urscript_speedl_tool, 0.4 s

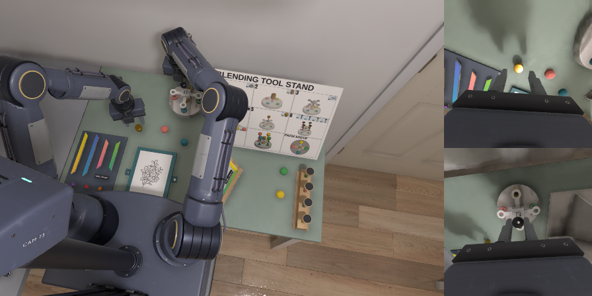R -136 970 639, 0 100 0, 98 0 -19, 24. L -319 1037 516, 0 100 0, 98 0 19, 46. Base. Camera 1105, 0 93 37, 100 0 0

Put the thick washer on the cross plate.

speedl(in_tool([-0.001, -0.001, 0.051, 0.00, 0.00, 0.00]), a=5) # right
rq_move(207) # right
speedl(in_tool([0.000, 0.000, 0.000, 0.00, 0.00, 0.00]), a=5) # left
rq_move(148) # left
set_base([0.000, 0.000, 0.000])
